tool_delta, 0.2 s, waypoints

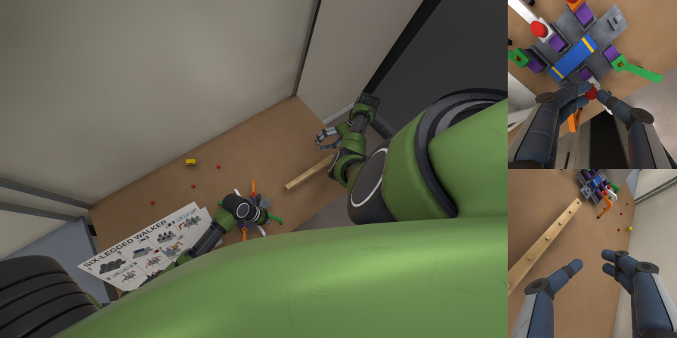R 307 822 460, -77 59 -24, -64 -73 25, 27, tips 0 -22 146, 12 21 147, -12 22 147. L 10 891 127, 0 100 0, 98 0 -19, 8, tips 0 14 145, 12 -11 146, -12 -12 146. Base. Camera 1006, 0 93 38, 100 0 0

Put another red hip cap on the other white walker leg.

R500500500500500500501t500500499i500500500m500500500 L500501510499499500492t500493497i500506498m500506498 B500501500
